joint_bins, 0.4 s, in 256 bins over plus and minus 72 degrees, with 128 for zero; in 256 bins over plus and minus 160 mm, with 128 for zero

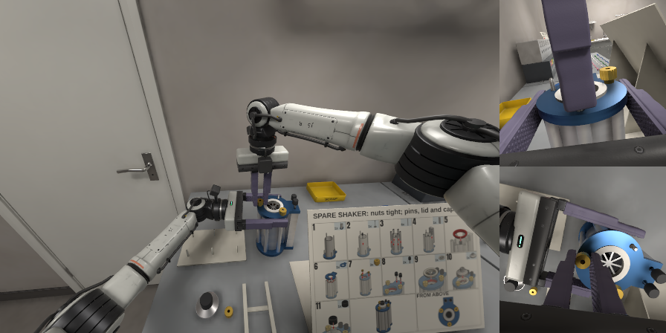R joints 104 9 -98 60 -75 93 -137, 557 -51 200, 0 0 -100, 12 -99 0, 20. L joints 47 7 -38 55 -61 66 -87, 555 -115 164, -3 -100 0, -100 3 0, 100. Torso joints 401. Base. Camera 161 -4 537, 87 -4 -48, -4 -100 0

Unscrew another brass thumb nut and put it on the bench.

127 128 129 128 127 128 114 70 128 128 128 128 128 128 128 180 128 128 128 128
